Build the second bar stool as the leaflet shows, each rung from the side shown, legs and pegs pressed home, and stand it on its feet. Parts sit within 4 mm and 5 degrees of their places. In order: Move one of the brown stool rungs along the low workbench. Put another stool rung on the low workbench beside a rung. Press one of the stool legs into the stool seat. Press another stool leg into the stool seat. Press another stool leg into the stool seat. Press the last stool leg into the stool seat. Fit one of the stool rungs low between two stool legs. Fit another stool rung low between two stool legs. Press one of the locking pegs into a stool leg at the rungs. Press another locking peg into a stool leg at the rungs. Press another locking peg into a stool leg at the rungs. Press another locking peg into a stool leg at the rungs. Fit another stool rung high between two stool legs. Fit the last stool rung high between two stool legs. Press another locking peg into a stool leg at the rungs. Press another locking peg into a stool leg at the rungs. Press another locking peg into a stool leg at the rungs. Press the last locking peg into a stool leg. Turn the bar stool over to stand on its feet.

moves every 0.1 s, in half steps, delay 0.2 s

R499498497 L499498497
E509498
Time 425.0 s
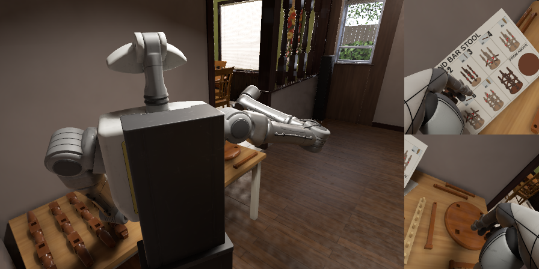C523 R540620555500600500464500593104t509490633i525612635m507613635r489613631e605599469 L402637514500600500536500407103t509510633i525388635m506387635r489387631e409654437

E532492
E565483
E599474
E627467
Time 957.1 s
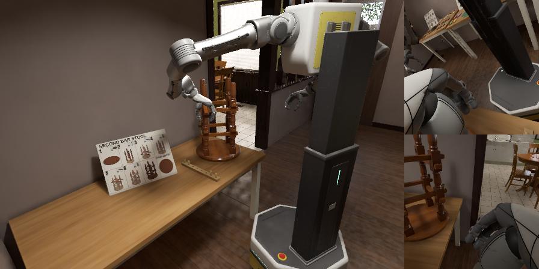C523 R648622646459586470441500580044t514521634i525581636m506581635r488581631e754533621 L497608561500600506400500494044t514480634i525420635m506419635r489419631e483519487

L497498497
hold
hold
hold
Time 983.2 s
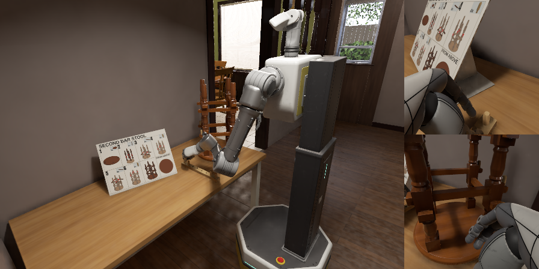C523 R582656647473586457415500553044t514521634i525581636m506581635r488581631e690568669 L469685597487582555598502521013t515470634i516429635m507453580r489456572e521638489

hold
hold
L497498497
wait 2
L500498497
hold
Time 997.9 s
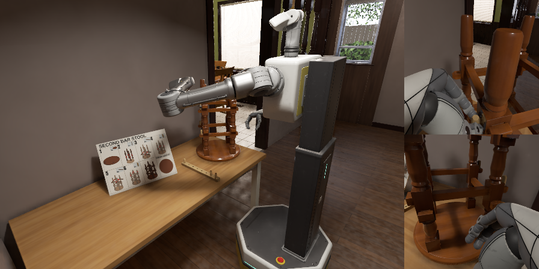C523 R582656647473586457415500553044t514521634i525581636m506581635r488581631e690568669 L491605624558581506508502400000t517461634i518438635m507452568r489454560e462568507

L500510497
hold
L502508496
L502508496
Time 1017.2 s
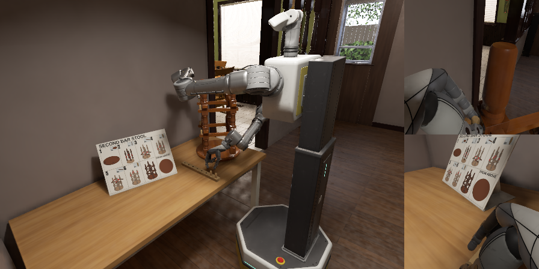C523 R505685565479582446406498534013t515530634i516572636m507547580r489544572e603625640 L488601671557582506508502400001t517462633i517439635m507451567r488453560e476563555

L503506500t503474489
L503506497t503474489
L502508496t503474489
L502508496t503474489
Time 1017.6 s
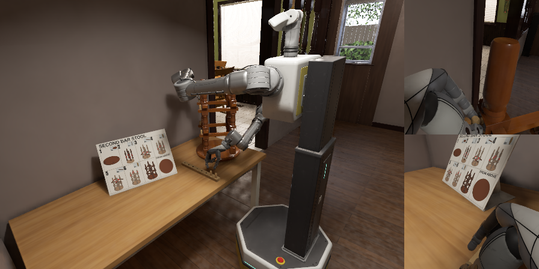C523 R505685565479582446406498534013t515530634i516572636m507547580r489544572e603625640 L488603671557582506508502400001t517462633i517439635m507451567r488453560e476564556

L501504499t503474489
Lt503474489
Lt503474489
Lt503474489
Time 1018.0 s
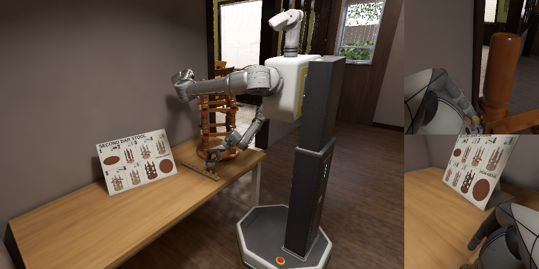C523 R505685565479582447406498534013t515530634i516572636m507547580r489544572e603625640 L488604671557582506508502400001t517462633i517439635m507451567r488453560e476565556

L501502499t503473489i505526488
L501506499t503473489
L501508499t503473489
L503508497t503473489
L503508497t503473489
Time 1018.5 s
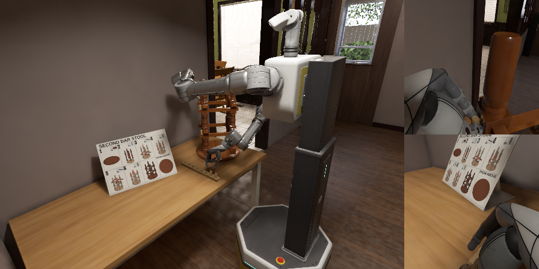C523 R505685565479582446406498534013t515530634i516572636m507547580r489544572e603625640 L488604671557582506507502400001t517462633i518439635m507451567r488453560e477565556

L501508499t503473489
L501510499t503473488
Lt503473489
L503510497t503473489
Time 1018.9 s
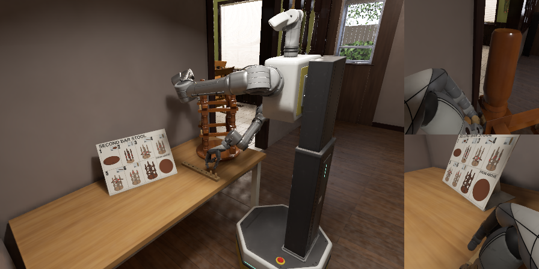C523 R505685564479582447406498534013t515530634i516572636m507547580r489544572e603625640 L488605671557582506508502400001t517462633i518439635m507451567r488453560e477565556

L501510499t503473489
L501512499t503473489
Lt503473489
L503508497t503473489
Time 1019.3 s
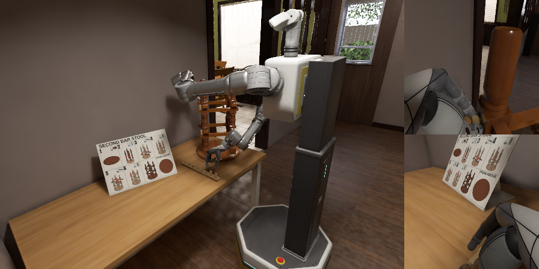C523 R505685565479582447406498534013t515530634i516572636m507547580r489544572e603625640 L488606671557582506508502400001t517462633i518439635m507451567r488453560e477566556

L503508497t503473489
L501510499t503473489
Lt503473489
L503512497t503473489
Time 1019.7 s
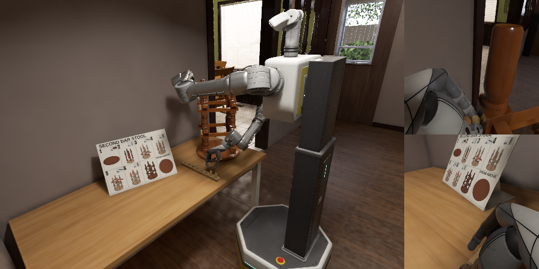C523 R505685564479582447406498534013t515530634i516572636m507547580r489544572e603625640 L488606671557582506508502400000t517462633i518439635m507451567r488453560e477566556

Lt503473489
Lt503473489
Lt503473489
Lt503473489
Lt503473489
Lt503473489
Lt503473489
Lt503473489
Lt503473489
Lt503473489
Lt503473489
L503508500t503473489
L503504500t503473489
L501500499t503473489
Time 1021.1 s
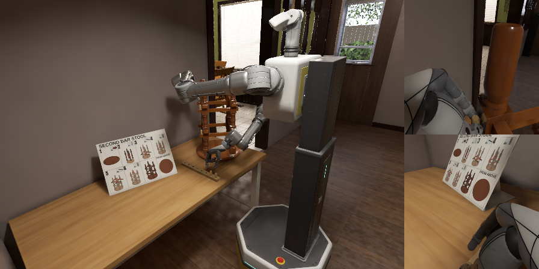C523 R505685564479582447406498534013t515530634i516572636m507547580r489544572e603625640 L488606671557582506508502400000t517462633i518439635m507451567r488453560e477566556

L501498499t503473489
L501496499t504473488
Lt504473488
L501494499t504473488
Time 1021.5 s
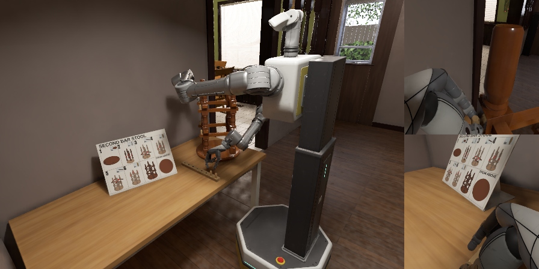C523 R505685565479582446406498534013t515530634i516572636m507547580r489544572e603625640 L488606671557582506508502400001t517462633i518439635m507451567r488453560e477566556

Lt504473489
L503494497t503473489
L503494497t503473488
L503492497t503473488
Lt503473489i505527487
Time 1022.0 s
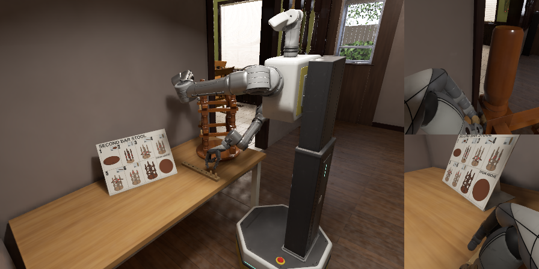C523 R505685565479582446406498534013t515530634i516572636m507547580r489544572e603625640 L488605671557582506508502400001t517462633i518439635m507451567r488453560e477566556

L503498497t503473489
Lt503473489
Lt503473488
Lt503474488
Lt503474488
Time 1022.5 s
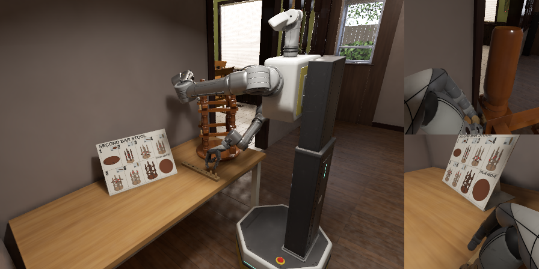C523 R505685565479582446406498534013t515530634i516572636m507547580r489544572e603625640 L488605671557582506508502400000t517462633i517439635m507451567r488453560e477566556

Lt503474488
Lt502482494i503518493
Lt501496499i501504499
Lt500501500i500499500
hold
Li500499500
Lt500500499i500499500
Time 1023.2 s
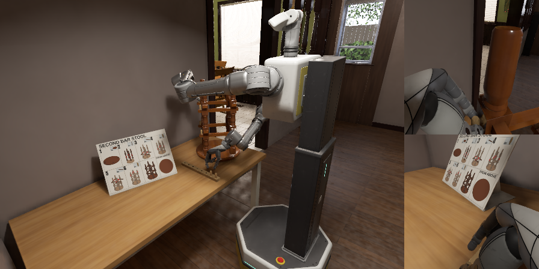C523 R505685565479582446406498534013t515530634i516572636m507547580r489544572e603625640 L488605671557582506508502400004t516464633i517437635m507451567r488453560e477566556

Lt500503500i500496500
Lt499507500i499491499m500501505r500502504
Lt499507501i499490500r500501505
Lt499504501m500501509r501501506
Li499499501m500500505r501501506
Lt500499500m500499504
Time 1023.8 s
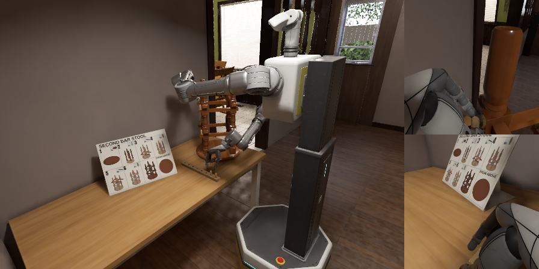C523 R505685565479582446406498534013t515530634i516572636m507547580r489544572e603625640 L488605671557582506508502400015t515471634i517427635m507453573r489454565e477566556

L500498497m500500502r500502504
L497496497m500500502r500501503
L492490497m500500502
L483482499m500500502
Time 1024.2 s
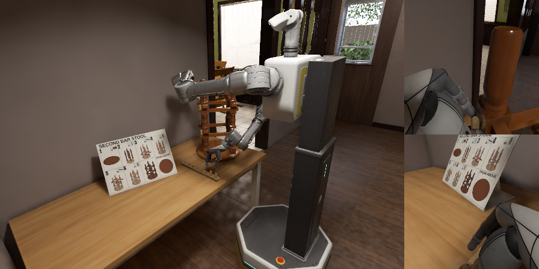C523 R505685565479582446406498534013t515530634i516572636m507547580r489544572e603625640 L488605671557582506508502400014t515470634i516428636m507453577r489456570e477566556

L471474494m500500502
L460470479499498501500
L456470459
L460482431500494500500
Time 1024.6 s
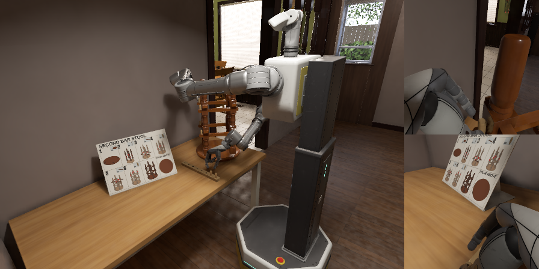C523 R505685565479582446406498534013t515530634i516572636m507547580r489544572e603625640 L483602670557582506508502400013t515470634i516428636m507453579r489456571e476563556

L470496409499492499500
L475504396499492499500e455508395
L478502397499492499500
L481500400499490496500
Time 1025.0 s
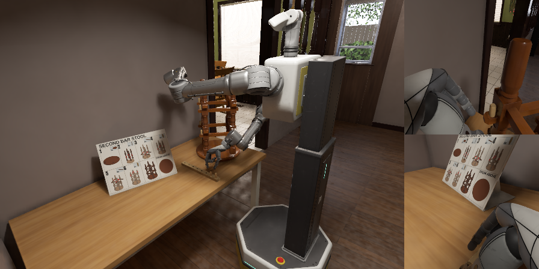C523 R505685564479582447406498534013t515530634i516572636m507547580r489544572e603625640 L474599653556582508513501401013t515470634i516428636m507453580r489456571e467564537

L483502403502486490500
L491510409507484483500
L497520418510482478500
L501524435513482475500
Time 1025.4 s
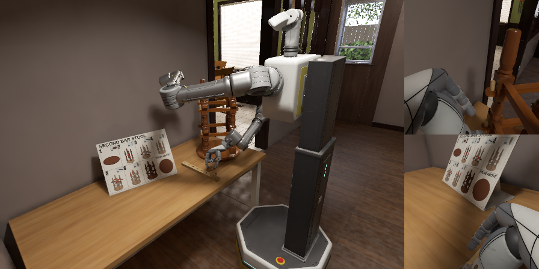C523 R505685565479582446406498534013t515530634i516572636m507547580r489544572e603625640 L470600636558580514522502402013t515470634i516428636m507453580r489456571e462566513

L504524451514482474500e509536428
L508524458514482474500
L508522461514482474500
L511524458516482473500
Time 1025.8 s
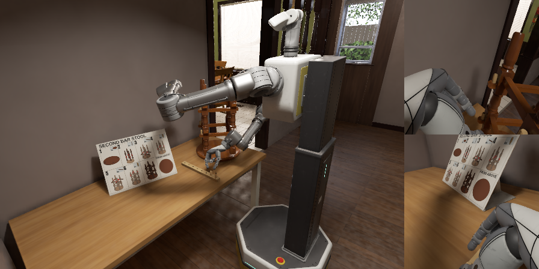C523 R505685564479582447406498534013t515530634i516572636m507547580r489544572e603625640 L470604623568567530535506407013t515470634i516428636m507453580r489456571e463573496

L513526457516482473500
L511526458514482474500
R503500500 L512526463514482474500
R501506501 L512526465516482473500
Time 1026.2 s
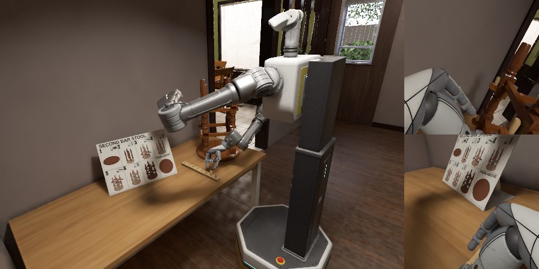C523 R505685564479582447406498534013t515530634i516572636m507547580r489544572e603625640 L472609614574548547550508414013t515470634i516428636m507453580r489456571e468581483

R500512500501500501500 L511528464516482473500
R501518499 L512528462516482475500
R503522497 L514528461516482475500
R503524500 L512526462514482474500
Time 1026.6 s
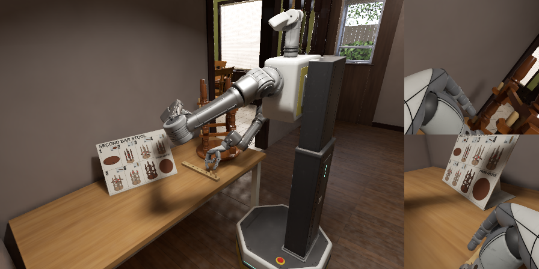C523 R505687564479582447406498534013t515530634i516572636m507547580r489544572e604627639 L474614608574530560561507421013t515470634i516428636m507453580r489456571e476592472

R503522500 L511526464514482474500
R503518500 L510522469513484478500
R501512499 L510518475511488482500
R500508500 L508512482509490486500
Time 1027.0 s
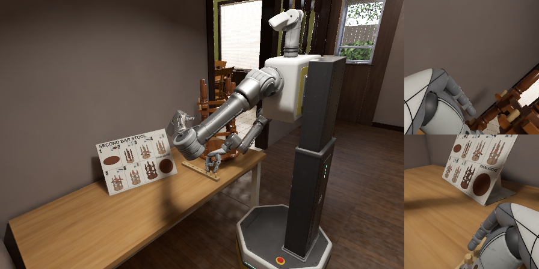C523 R505692564479582447406498534013t515530634i516572636m507547580r489544572e606629636 L475619600569511571572502430013t515470634i516428636m507453580r489456571e488605464

R501506501 L505508488506494492500
hold
L501498499501500499500
hold
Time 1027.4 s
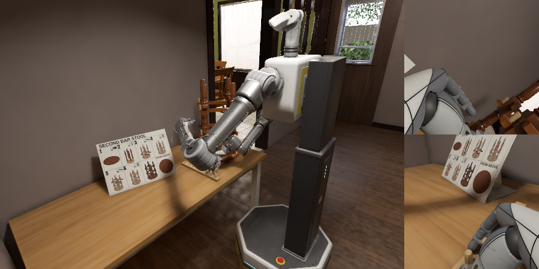C523 R505694564479582447406498534013t515530634i516572636m507547580r489544572e606630635 L476621597565501576576500435013t515470634i516428636m507453580r489456571e494611461

hold
hold
L504498502
L505498503
L505498503
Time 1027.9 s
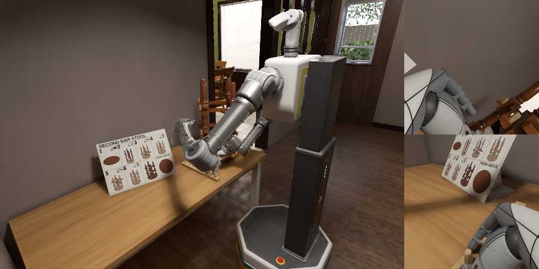C523 R505694564479582447406498534013t515530634i516572636m507547580r489544572e606630635 L476621597565501576576500435013t515470634i516428636m507453580r489456571e495611462

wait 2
Rt500502500i500498500
Rt501505500i500495500
Rt501506500i500494500
Rt501506500i501493500
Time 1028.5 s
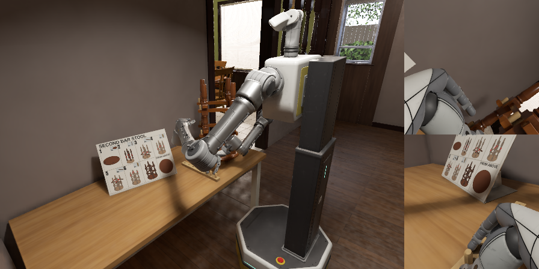C523 R505694564479582447406498534012t515531634i516571636m507547580r489544572e606630635 L476621597565501576576500435013t515470634i516428636m507453580r489456571e495611462

Rt501505500i501493500
Rt501505500i501494500
Rt500503499i500496499
Rt501513495i502486494m500500498r500500498
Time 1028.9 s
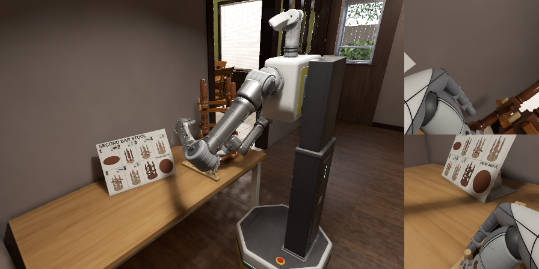C523 R505694564479582447406498534003t516537635i517564636m507547580r489544572e606630635 L476621597565501576576500435013t515470634i516428636m507453580r489456571e495611462

Rt502523490i504476489m500500496r500500497
Rt503528488i505473487r500500497
Rt503528488m500500497r500500497
Rt503526489i499474487m500500497r500500497
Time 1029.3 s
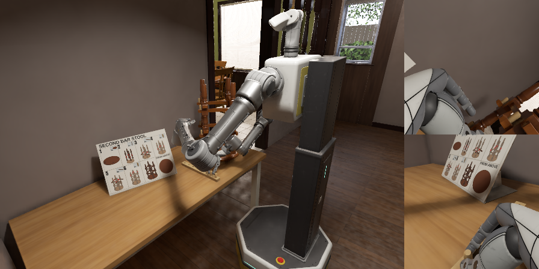C523 R505694564479582447406498534000t517538634i523562636m507547578r489544569e606630635 L476621597565501576576500435013t515470634i516428636m507453580r489456571e495611462

Rt503522492i501478490m500500497r500500497
Rt503521492i503480491m500500497r500500497
Rt503524490i504477490m500500497r500501497
Rt503525489i503476489m500500497r500501497
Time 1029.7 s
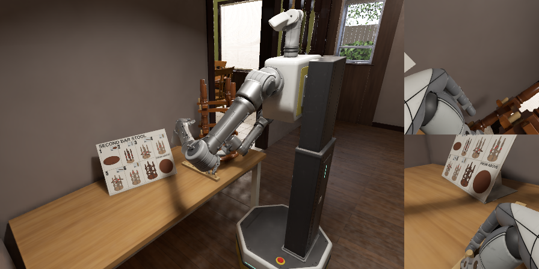C523 R505694564479582447406498534000t517538634i517561635m507547574r489544566e606630634 L476621597565501576576500435013t515470634i516428636m507453580r489456571e495611462

Rt503517494i497484493m500500497r500501497
R500498500t502512497i497489496m500500497r500501497
R501500501t503514496i500487495m500501497
Rt503517494i502484494r500501499
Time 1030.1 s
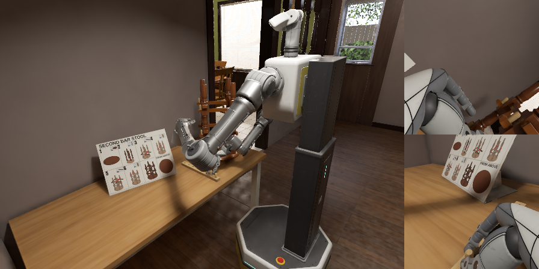C523 R505694564479582447406498534000t517539634i518562635m507547570r489545562e606630634 L476621597565501576576500435013t515470634i516428636m507453580r489456571e495611462

Rt504521492i503481492m500501499
Rt504523491i504478491
Rt505526489i505476489
Rt505527488i505474488
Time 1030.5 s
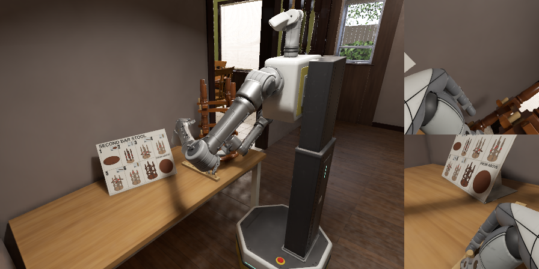C523 R505694564479582447406498534000t517539634i517562635m507548568r489546560e606630635 L476621597565501576576500435013t515470634i516428636m507453580r489456571e495611462

Rt505527488
Rt504526489
Rt504526489
hold
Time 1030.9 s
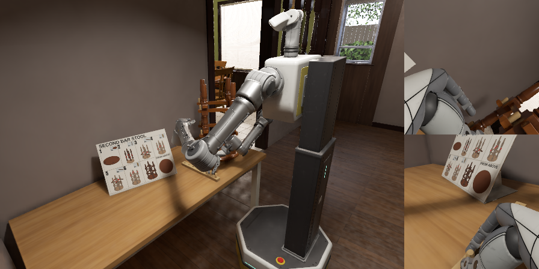C523 R505694564479582447406498534000t517539634i518562635m507548568r489546560e606630634 L476621597565501576576500435013t515470634i516428636m507453580r489456571e495611462

Rt503519493i503481492
R501498501t501506498i501494498
Rt500499500i500501500
hold
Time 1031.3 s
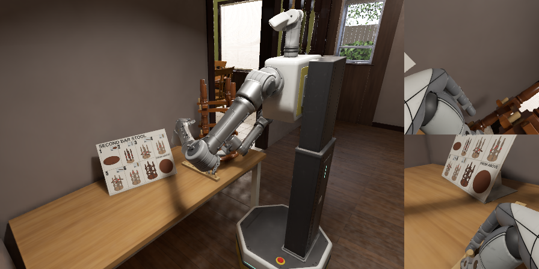C523 R505694564479582447406498534000t517539634i517562635m507548568r489546560e606630635 L476621597565501576576500435013t515470634i516428636m507453580r489456571e495611462

Ri500501500
Rt500499500
Rt500497500i500503500
Rt499494500i499506500m500500502r500499504
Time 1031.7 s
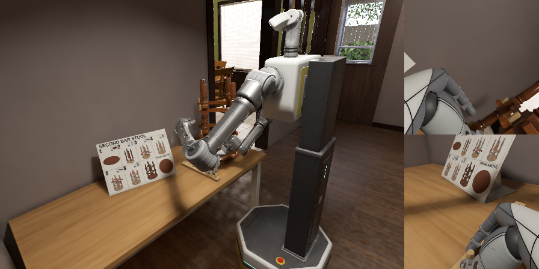C523 R505694565479582447406498534004t516537634i518564636m507548568r489546560e606630635 L476621597565501576576500435013t515470634i516428636m507453580r489456571e495611462

Rm500499508r500498506
Ri499503500m500500506r500497507
Rt500499500m500500503r500499506
Rm500498504r500500505
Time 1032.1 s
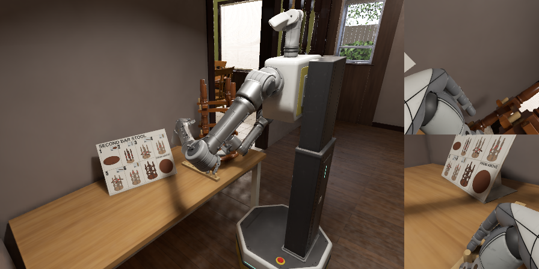C523 R505694564479582447406498534011t515531634i517570636m507547574r489544566e606630635 L476621597565501576576500435013t515470634i516428636m507453580r489456571e495611462

Rm500499506
Rm500499504r500500502
Rm500500502
Rm500501501
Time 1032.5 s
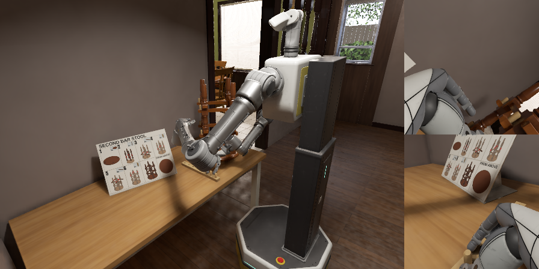C523 R505694564479582447406498534011t515531634i517570636m507546579r489544571e606630635 L476621597565501576576500435013t515470634i516428636m507453580r489456571e495611462

R503498500
R504498502m500501501
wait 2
R503498500i500499500
Rt500503500i500496500
Rt501504500i500495500
Ri500494500
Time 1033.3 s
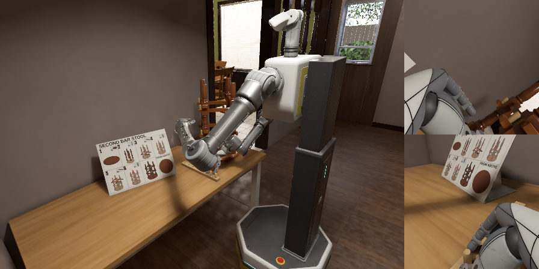C523 R505694565479582447406498534009t516532634i517568636m507547580r489544571e606630635 L476621597565501576576500435013t515470634i516428636m507453580r489456571e495611462

Rt501504500i501494500
Rt501503500i501494500
Rt500504500i500497500
Rt500506498i501492497r500500499
